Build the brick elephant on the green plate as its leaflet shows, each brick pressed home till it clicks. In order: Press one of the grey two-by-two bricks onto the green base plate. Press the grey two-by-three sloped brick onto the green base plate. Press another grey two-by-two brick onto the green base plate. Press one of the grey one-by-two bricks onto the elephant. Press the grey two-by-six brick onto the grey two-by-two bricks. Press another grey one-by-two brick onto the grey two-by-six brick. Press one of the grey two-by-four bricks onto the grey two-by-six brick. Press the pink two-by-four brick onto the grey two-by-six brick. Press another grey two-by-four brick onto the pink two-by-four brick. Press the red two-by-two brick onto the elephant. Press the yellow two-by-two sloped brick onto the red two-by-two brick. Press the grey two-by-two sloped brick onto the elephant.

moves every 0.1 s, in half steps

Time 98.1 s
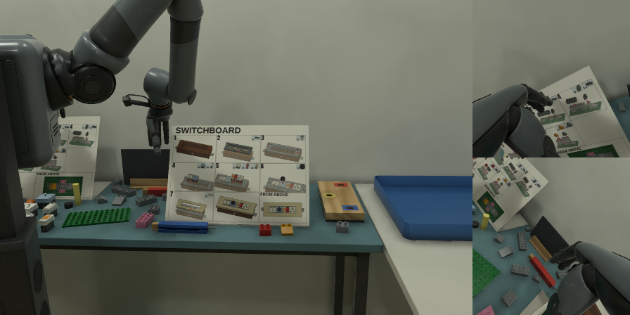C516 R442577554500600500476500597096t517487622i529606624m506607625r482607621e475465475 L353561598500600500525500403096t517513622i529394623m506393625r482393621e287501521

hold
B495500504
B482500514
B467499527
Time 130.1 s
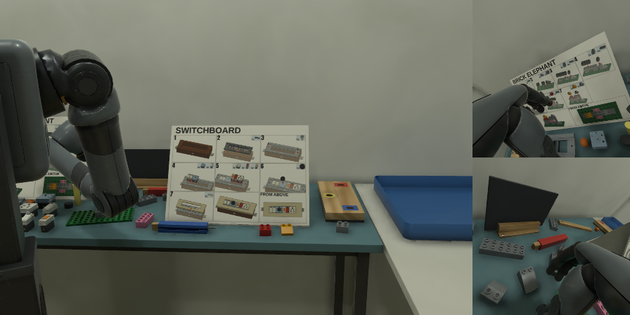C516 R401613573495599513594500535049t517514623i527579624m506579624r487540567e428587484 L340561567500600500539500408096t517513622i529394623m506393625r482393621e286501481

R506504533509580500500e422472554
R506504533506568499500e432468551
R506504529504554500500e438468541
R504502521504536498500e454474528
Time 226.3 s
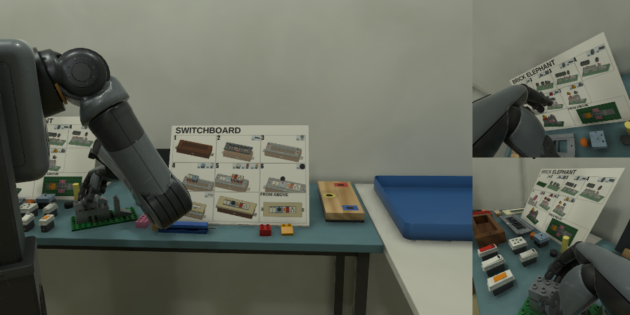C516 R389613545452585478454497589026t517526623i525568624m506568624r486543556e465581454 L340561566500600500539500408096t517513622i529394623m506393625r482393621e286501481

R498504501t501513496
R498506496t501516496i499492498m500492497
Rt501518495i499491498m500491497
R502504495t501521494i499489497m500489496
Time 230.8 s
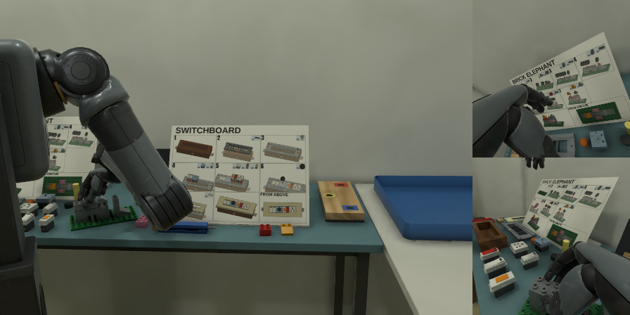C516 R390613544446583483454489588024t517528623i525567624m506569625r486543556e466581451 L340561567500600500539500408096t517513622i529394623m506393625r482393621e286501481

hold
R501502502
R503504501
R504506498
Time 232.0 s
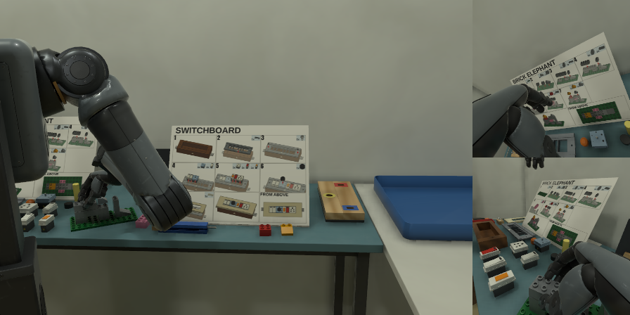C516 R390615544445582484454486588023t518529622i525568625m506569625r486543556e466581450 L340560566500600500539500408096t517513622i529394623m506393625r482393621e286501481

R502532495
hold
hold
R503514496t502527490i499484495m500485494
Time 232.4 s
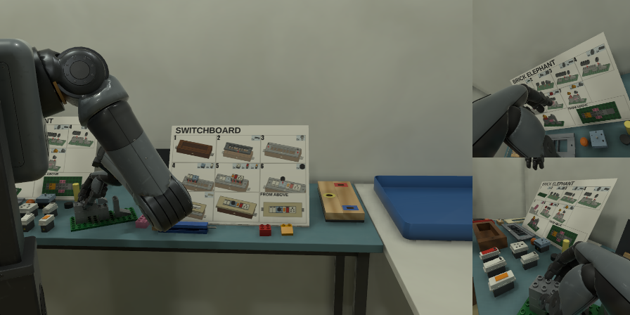C516 R390615544445582485454486588023t518529622i525568625m506569625r486543556e466581450 L340561566500600500539500408096t517513622i529394623m506393625r482393621e286501481

R503502496t501508498i500495499m500495499
R501500497t500499500i500501500m500500499
R501500497t500499500m500501500
Rt500499500i500502500m500501500
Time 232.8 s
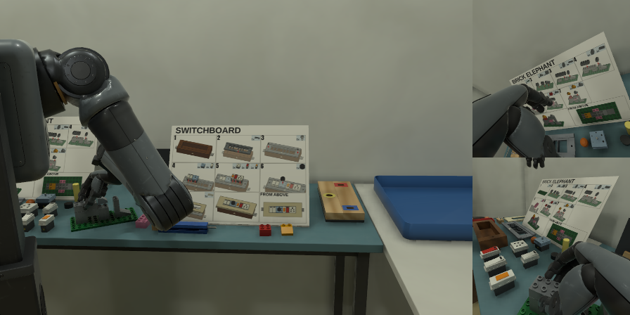C516 R390614543446583483454488588028t517526623i526570625m506571625r486543556e466580450 L340561567500600500539500408096t517513622i529394623m506393625r482393621e286501481

R499498498502500495500t500498500i500502500m500502500
R495490498510500468500t500493500i501506500m500505500r500499502
R489480497518500439500t500491500i501509500m500508499r500499505
R489472497523500427500m500504500r500499505e475514540
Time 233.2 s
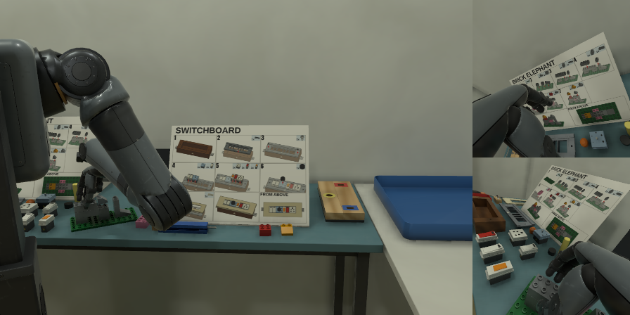C516 R390613543467594489452493587039t517521623i526576625m506576625r487542559e465581452 L340561567500600500539500408096t517513622i529394623m506393625r482393621e286501481

R490470498522500430500t499503501i500496500m500495500r500499508
R492478502516500456500i500495500m500495500r500499506
R495490507i500495500m500494500
R497498508t500505500i500495500m500494500
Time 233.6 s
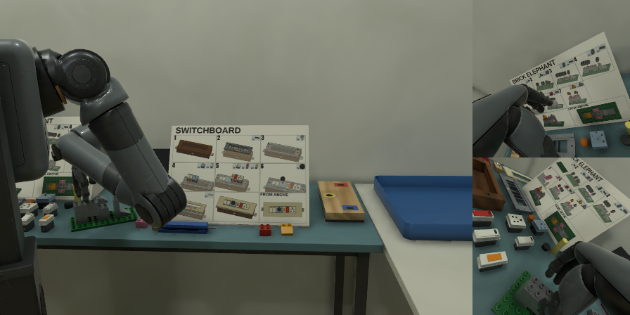C516 R389609544500600500451500587033t517523624i526573625m506572625r487540566e461583460 L340561567500600500539500408096t517513622i529394623m506393625r482393621e286501481

R498500505t500504500i500495500
R497502504t500505500i500495500m500494500
R498506501t500504500i500495500m500494500
R499504498499500498500t500504500i500495500m500494500
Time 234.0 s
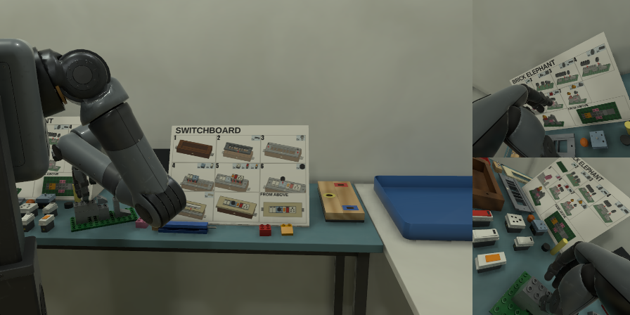C516 R389609545499600500451500587022t517528624i525567625m506565625r487540566e461584461 L340561567500600500539500408096t517513622i529394623m506393625r482393621e286501481

Rt500505500i500495500m500494500
R500500500t500505500i500495500m500494500
Rt500505500i500495500m500494500
Rt500505500i499495500m500494500
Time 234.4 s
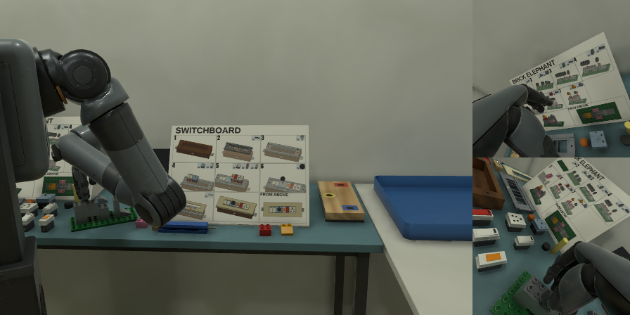C516 R389610544500600500451501587008t517534624i525560625m506556625r487540566e461584461 L340561567500600500539500408096t517513622i529394623m506393625r482393621e286501481

R500508500t500505500i499495500m500494500
R500520500t500505500i499494500
R499522498t500506500i499494500
R502526495t500504499i500498499m500498499
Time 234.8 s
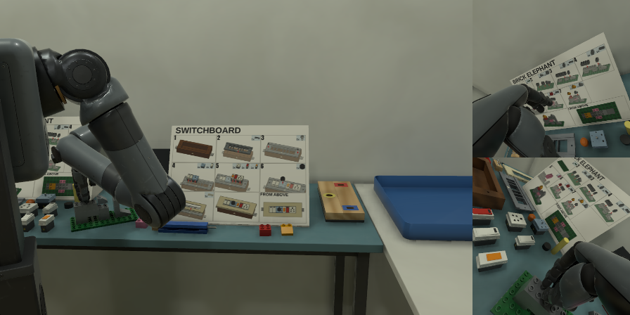C516 R389610544500600500451500587000t516538624i524555625m506551625r487540566e461584461 L340560566500600500539500408096t517513622i529394623m506393625r482393621e286501481

R503532496t502516494i499492497m500492496r500500498
R504534498t502510497i500494498m500494498r500500497
R504536498t502507498i500495498m500497499
R504536495t501506498i500497499
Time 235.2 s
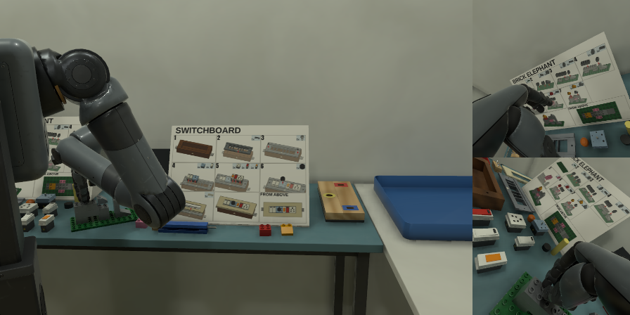C516 R388611545499600502451498587000t517541624i524552624m506547622r487540564e461584460 L340561566500600500539500408096t517513622i529394623m506393625r482393621e286501481

R505538493t501508497m500499500
R503538489t501509497i500497499r500500499
R507540487t501510497i500496499m500498500
R509540486t501511496m500497499
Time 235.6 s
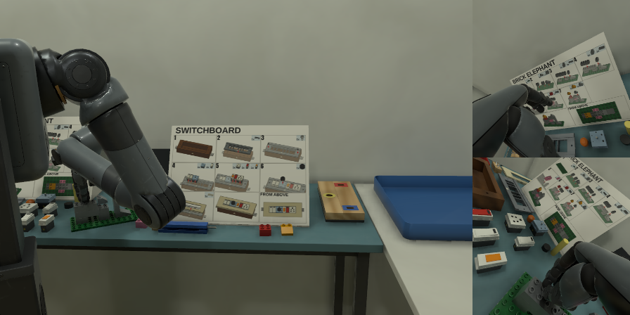C516 R388611545498600503451497587000t517542623i524553624m506547623r487540563e461584459 L340561566500600500539500408096t517513622i529394623m506393625r482393621e286501481

R512542489t501512496i500495498
R512542494t501512495m500496498
R511542495t502513495i499494498r500501499
R506542495t502514494i499493497m500495498
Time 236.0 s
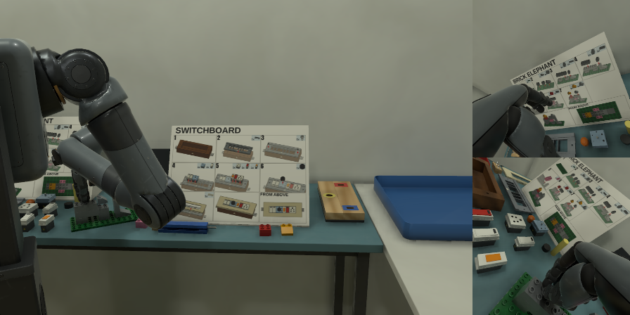C516 R388611545498600503451497587000t517543623i524553624m506547622r487541562e461583459 L339561566500600500539500408096t517513622i529394623m506393625r482393621e286501481

Rt502515494
Ri499493497m500495498r500500499
Rt502517493i499492497m500495498
Rm500494498
R507540492t502518492
R504524495t502514494i500494498m500497499
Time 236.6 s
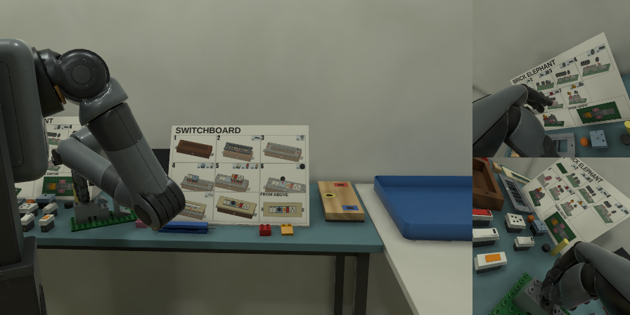C516 R388611545498600503451497587000t517543623i524552623m506546622r487541561e461584459 L340561566500600500539500408096t517513622i529394623m506393625r482393621e286501481

R502504499t501501498i500503500m500507501r500499503
R499494503t500489501i501509501m500515502r500499505
R499492503t500487501i501511501m500516502r500499505
R500492500i501508501r500500503
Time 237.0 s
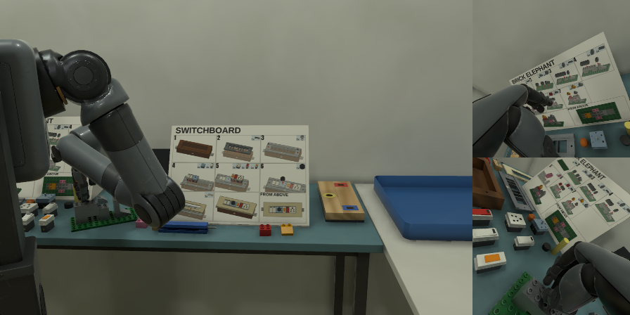C516 R388610545500600499451501587008t517535623i525560624m506559624r487540566e460584461 L340561567500600500539500408096t517513622i529394623m506393625r482393621e286501481

R499494498
R500486500
R503474501500502500500
R523470497500508500500t500494500i501506500m500506500
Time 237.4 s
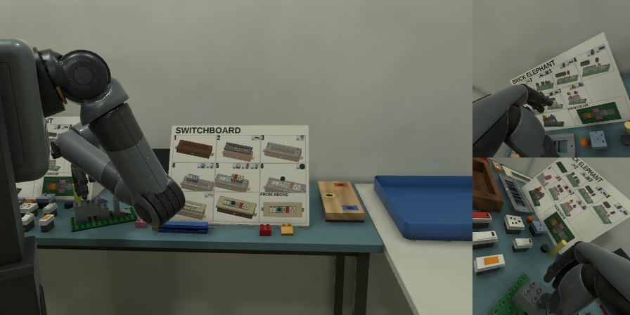C516 R389607545500600500451500587018t517530623i525564625m506564625r487540567e460584462 L340561567500600500539500408096t517513622i529394623m506393625r482393621e286501481

R551474494500518500500t500497500i500503500m500503500
R576488490500530500500t500494500i501505500m500505500
R593502488500540500500t500498500i500501500m500501500
R600512489500546500500t500494500i501506500m500506500
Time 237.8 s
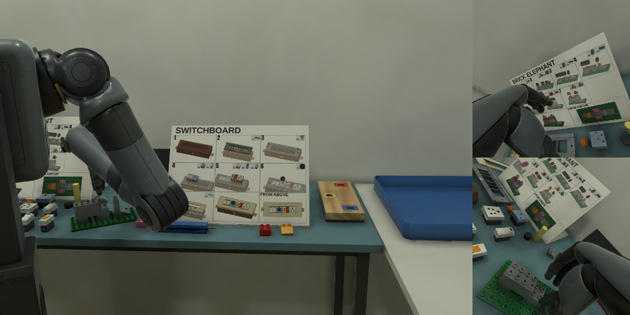C516 R404604543500600500471500596028t517525623i526569625m506569625r487540567e463582452 L340561566500600500539500408096t517513622i529394623m506393625r482393621e286501481

R600516489500548500500t500489500i501510500m500510500
R597520488499548498500t500485500i501515500m500515500
R597524488499546498500t500482500i502517500m500517500
R585528490501538497500t500484500i501516500m500516500
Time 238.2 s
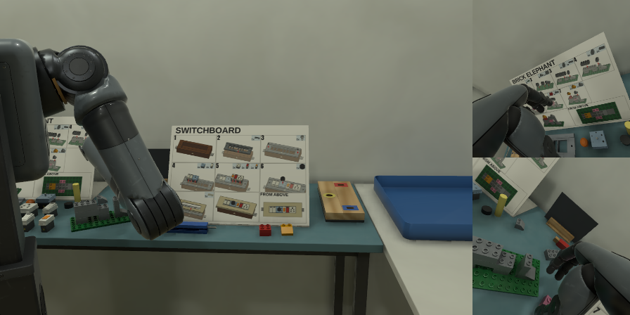C516 R425608541499600499506501600058t517510624i527585625m506584625r487540567e463580437 L340561567500600500539500408096t517513622i529394623m506393625r482393621e286501481

R570530491501530497500
R546528494499520498500
R523524497499510498500
R508516498
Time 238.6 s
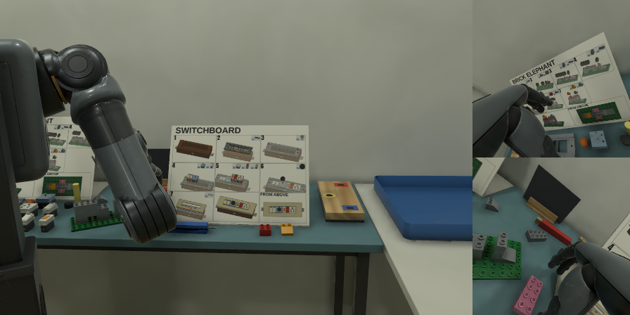C516 R436614539500600499522501598079t517499623i528594625m506595625r487540567e461579432 L340561567500600500539500408096t517513622i529394623m506393625r482393621e286501481

hold
hold
R492512502
R484526504
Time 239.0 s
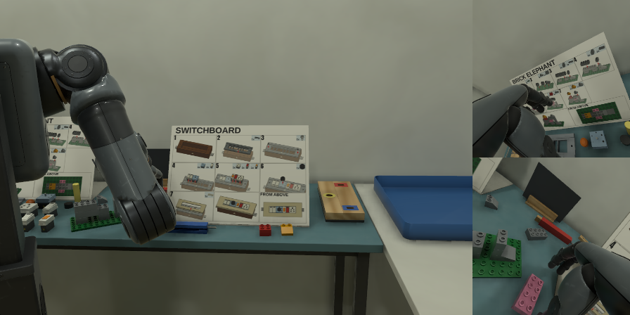C516 R436615539500600500522500598079t517499623i528595625m506595625r487540567e460579431 L340561566500600500539500408096t517513622i529394623m506393625r482393621e286501481

R482540505500498500500
R487550505
R492544502
R497528499
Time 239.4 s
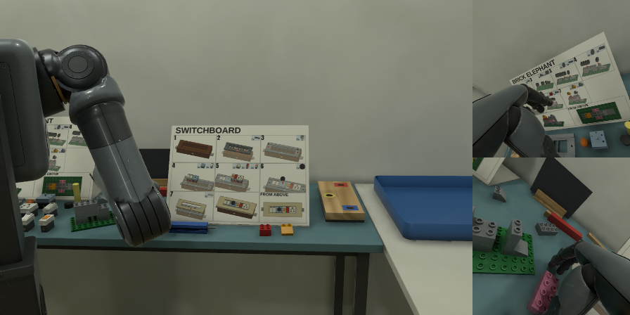C516 R433625540500600499521501598079t517499623i528595625m506595625r487540567e458580432 L340561567500600500539500408096t517513622i529394623m506393625r482393621e286501481

R499512498
R502504499
hold
R500500500
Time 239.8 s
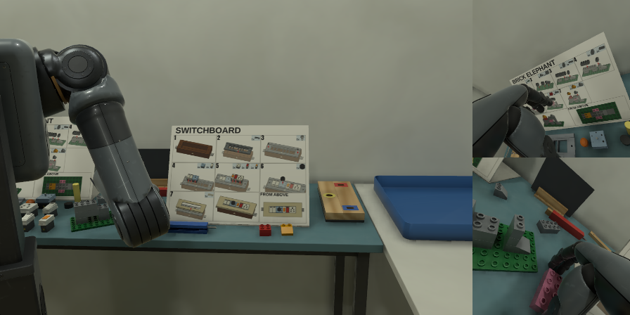C516 R433627540500600499521500598079t517499623i528595625m506595625r487540567e458580431 L340561567500600500539500408096t517513622i529394623m506393625r482393621e286501481

Rt500504500i500498500m500497500
Rt500509500i499492500m500492500
Rt500513500i499489500m500488500
Rt500513500i499489500m500488500
Rt500510500i499489500m500489500
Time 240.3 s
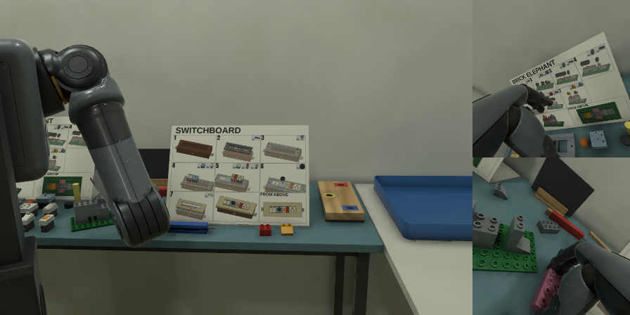C516 R433626540500600499521500598061t517508623i527586625m506586625r487540567e458580431 L340561567500600500539500408096t517513622i529394623m506393625r482393621e286501481

Rt501515499i500495500m500494499r500500499
Rt502532495i499488499m500488497r500500497
Rt504545489i499482498m500482495
Ri499480498m500480495r500500497
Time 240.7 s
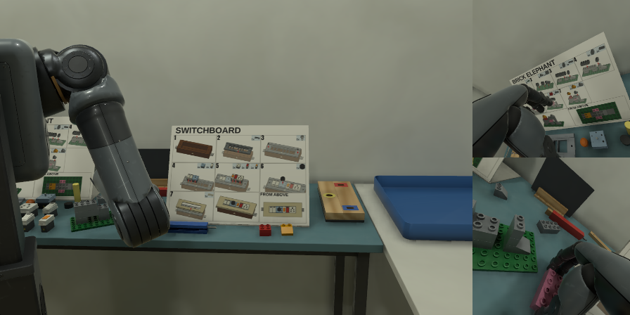C516 R433626540500600500521500598058t517510624i527584625m506585625r487540565e458580431 L340561567500600500539500408096t517513622i529394623m506393625r482393621e286501481

Rt504544488i498477497m500477494r500500497
R500498500r500500497
Rr500500497
R500496500
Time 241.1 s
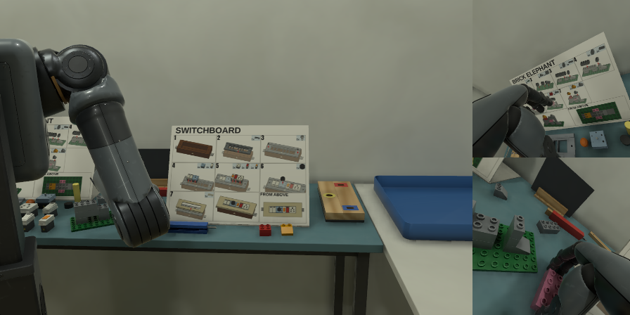C516 R433626540500600499521501598057t516511624i527584625m506585625r487540560e458580431 L340561567500600500539500408096t517513622i529394623m506393625r482393621e286501481

R500484500500498500500t505543488i498478497r500501497
R496466502500496500500t505542489i498479497m500478495
R478444505500484500500t505540490m500479495r500501498e523496519
R456428511500472500500i498480497r500501498e533498537
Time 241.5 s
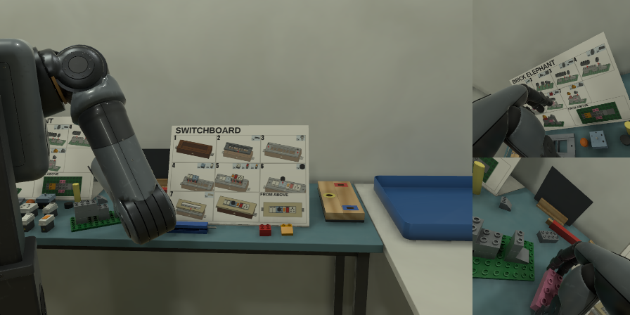C516 R431619541500600500515500599057t516511624i527584625m506585625r487541558e460580433 L340561566500600500539500408096t517513622i529394623m506393625r482393621e286501481

R437430517500462500500t505539490m500480495
R421442521501454502500t505538490i498481497r500501499
R410464522498452501500t505537491
R408484523498456501500
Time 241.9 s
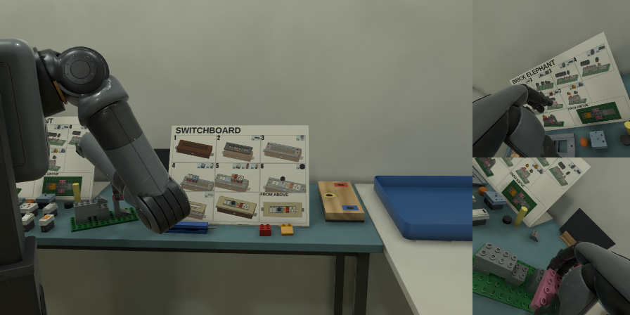C516 R412606545500600500479501598057t517511624i527584625m506584625r486543556e465581447 L340561566500600500539500408096t517513622i529394623m506393625r482393621e286501481

R422510520500464500500
R442528514501474502500t504536492i499482498m500482496
R470534507499486503500
R489528501501494502500
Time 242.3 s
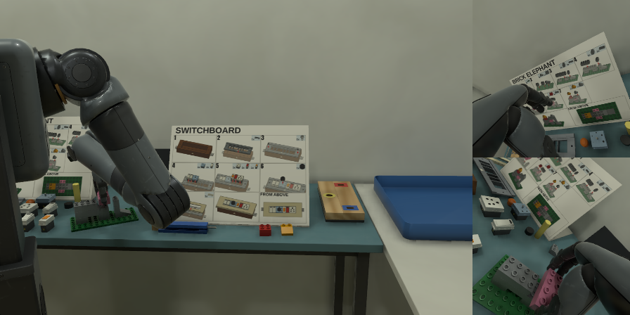C516 R402611548500600499463501593057t517510624i527584625m506584625r486543556e464582456 L340561567500600500539500408096t517513622i529394623m506393625r482393621e286501481

R497514499501498502500
hold
hold
R500504500
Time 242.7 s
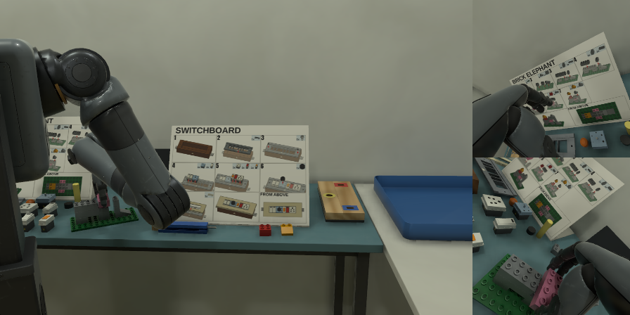C516 R401613548500600500462500593057t517510624i527584625m506584625r486543556e464582456 L340561567500600500539500408096t517513622i529394623m506393625r482393621e286501481

R498508501500498500500
R496508500
R496506500
R496504502
